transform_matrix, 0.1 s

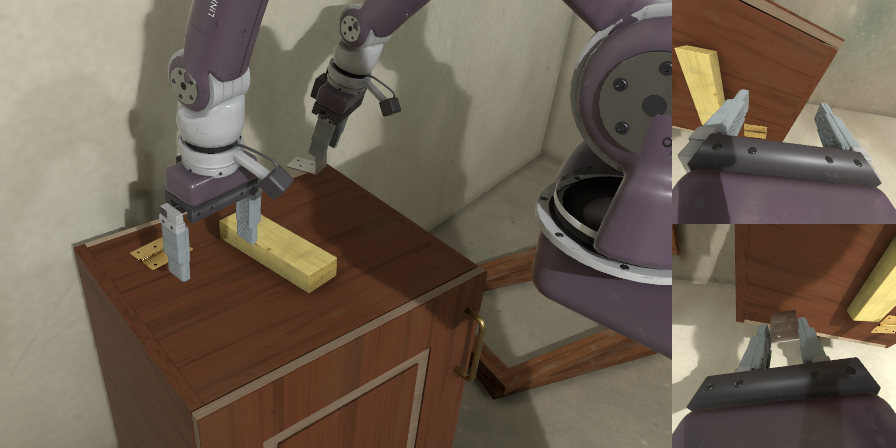R 647 -137 106, 27 8 -96, -28 96 0, 39. L 496 224 151, 7 0 -100, 0 100 0, 94. Camera -34 619 628, 54 -63 -56, -74 -67 3
right matrix: -0.919 -0.285 0.274 0.647 -0.274 0.959 0.079 -0.137 -0.285 -0.003 -0.958 0.106; gripper: 0.039
left matrix: -0.998 0.003 0.069 0.496 0.003 1.000 0.001 0.224 -0.069 0.001 -0.998 0.151; gripper: 0.094

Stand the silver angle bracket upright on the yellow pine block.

right matrix: -0.938 -0.217 0.270 0.629 -0.209 0.976 0.057 -0.103 -0.276 -0.003 -0.961 0.130; gripper: 0.030
left matrix: -0.998 0.003 0.070 0.495 0.003 1.000 0.000 0.224 -0.070 0.000 -0.998 0.152
